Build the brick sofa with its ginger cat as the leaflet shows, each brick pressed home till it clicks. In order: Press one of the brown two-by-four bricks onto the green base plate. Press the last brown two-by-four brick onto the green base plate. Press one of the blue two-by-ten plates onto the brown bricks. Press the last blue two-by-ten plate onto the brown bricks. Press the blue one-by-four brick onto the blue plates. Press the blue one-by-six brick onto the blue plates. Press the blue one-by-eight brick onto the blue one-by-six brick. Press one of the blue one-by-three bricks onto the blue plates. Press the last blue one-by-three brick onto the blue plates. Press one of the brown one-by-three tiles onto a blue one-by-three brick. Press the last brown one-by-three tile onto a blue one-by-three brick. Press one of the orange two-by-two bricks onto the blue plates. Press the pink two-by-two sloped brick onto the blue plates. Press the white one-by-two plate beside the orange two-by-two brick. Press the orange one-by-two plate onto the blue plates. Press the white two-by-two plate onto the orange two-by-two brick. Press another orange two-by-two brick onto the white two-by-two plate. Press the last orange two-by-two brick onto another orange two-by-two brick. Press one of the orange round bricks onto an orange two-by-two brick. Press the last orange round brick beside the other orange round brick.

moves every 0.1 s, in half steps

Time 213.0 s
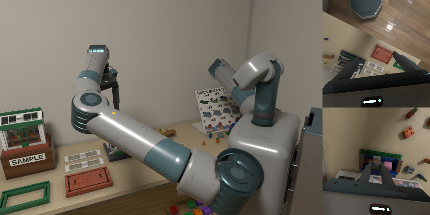C521 R631679626500600500408500461031e574573577 L435604495500600500444500417128e445567416

R501498498
hold
hold
hold
R501498496500500500515
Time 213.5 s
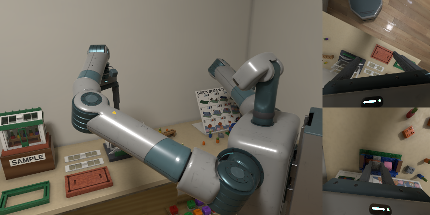C521 R631679626500600500408500461031e574572576 L435604496500600500444500417128e445567416

R501498496500500500509
hold
hold
R501486496e502492499
R501466498
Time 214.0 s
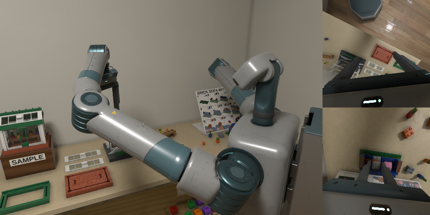C521 R631678626500600500408500461040e574572576 L435604496500600500444500417128e445567416

R490446483500502500500
R471432456500508500500
R455442425500510500500
R449464400500510500500e434448448
R456494384e441456450
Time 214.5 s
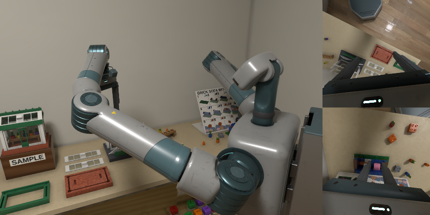C521 R623668612500600501406500466040e565561568 L435605496500600500444500417128e444567416

R462516377e452464457
R467528376498500501505e458472463
R464532378498498501500e462474464
R460530376498496499497
R454526377498494499500
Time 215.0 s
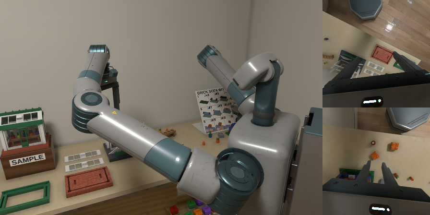C521 R616673588500600500406500465042e557553559 L435604496500600500444500417128e445567416

R452524382
R455524389498496499500
R462526408498496499500
R472530432
R483528458499498502500e493512504
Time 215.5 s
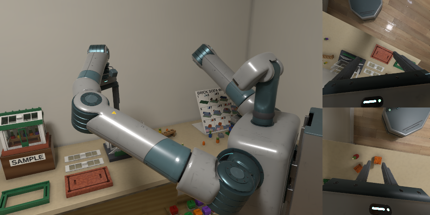C521 R606680565501600500407501462042e549551553 L435604496500600500444500417128e445567416

R493524479499498502500e501514511
R498516491e501512511
Re498508506
hold
hold
hold
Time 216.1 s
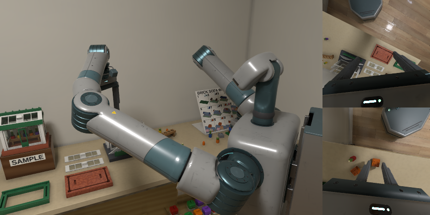C521 R605683563500600500408500461042e550553555 L435604496500600500444500417128e445566416

hold
R502502501500502500500
R502508501
R502516501
R502522501502502499500
R502524499
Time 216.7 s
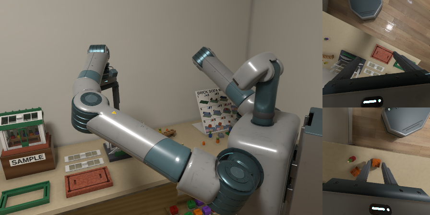C521 R606686564500600500407500462042e550555557 L435604496500600500444500417128e445567416

R501524496
R501518496
R501512498
R501506498
hold
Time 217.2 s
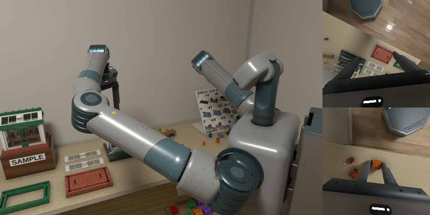C521 R606690564501600500407501463042e549560559 L435604496500600500444500417128e445566416

hold
R501498498499500502460
R501498498499500502460
R501498498500500500469
hold
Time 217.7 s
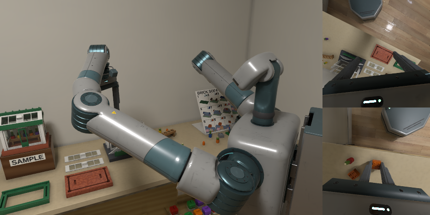C521 R606690564500600500407500463030e550560559 L435604496500600500444500417128e445566416

hold
hold
R501476496
R504454501
R514428523500504500500
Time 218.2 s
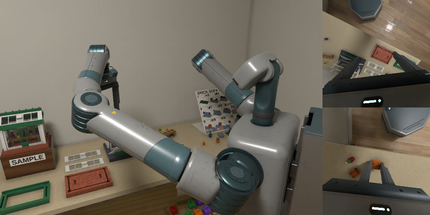C521 R606687564500600500407500463030e550556557 L435604496500600500444500417128e445566416

R528418547500508500500
R543420577500512500500
R550432593500514500500
R553446605
R551458612
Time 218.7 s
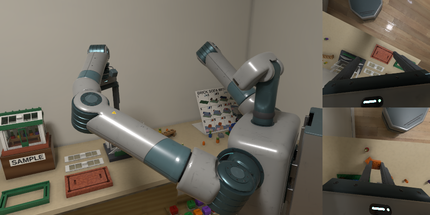C521 R614671581500600500405500470030e555549556 L435604496500600500444500417128e445567416

R548470616500496500500
R545478619500490500500e541534545
R542486622502486501500e547536547
R540490622502484499500e551540548
R539492617504488499500
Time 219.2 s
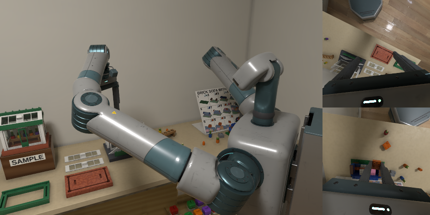C521 R624667608500600498407499464030e565556566 L435604496500600500444500417128e445567416

R538494607504492501500
R533504582
R523514557
R513516529
R506514510
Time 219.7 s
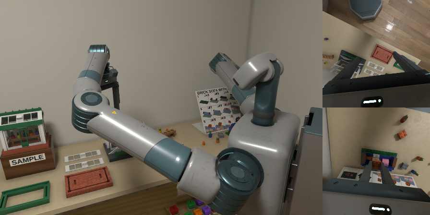C521 R631668626500600499408499460030e575565574 L435604496500600500444500417128e444567416

R500508500
hold
hold
hold
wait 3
R501500496
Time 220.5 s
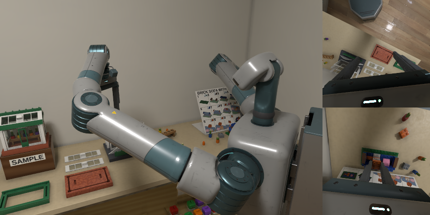C521 R631670627500600500408500460030e575566574 L435604496500600500444500417128e445567416

R504504495
R504516495
R501524496
R501522496
R501514498
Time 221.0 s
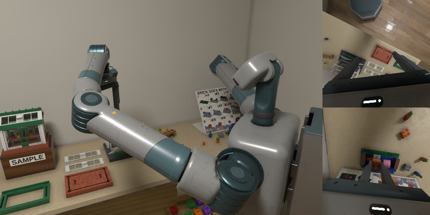C521 R631673626499600500408499460030e575568575 L435604496500600500444500417128e445567416

R500504500
R497502503
hold
R498502499
R501500498
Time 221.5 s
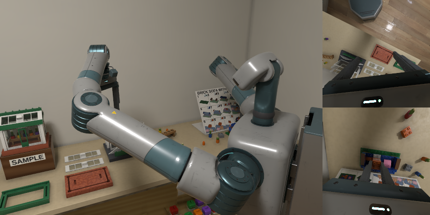C521 R631675627500600500408500460030e575569576 L435604496500600500444500417128e445567416

hold
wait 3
R501504498e501504502
R501510498e501506502
R501516498e501510504
R501520498e501514504
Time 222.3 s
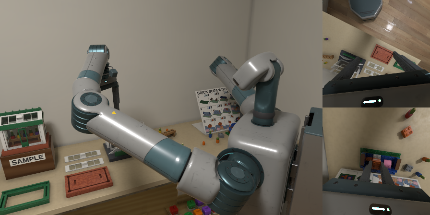C521 R631676627500600500408500460030e576569576 L435604495500600500444500417128e444567416

Re499512504
hold
R501506498
R501500498
R501498498
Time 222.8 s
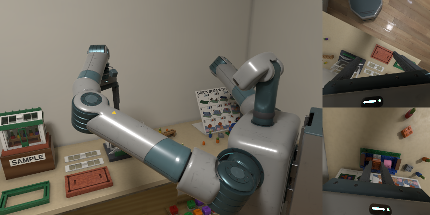C521 R631676627500600500408500460030e576569576 L435605496500600500444500417128e445567416

hold
hold
R501498496
hold
R501498496500500500515
R501498496500500500509
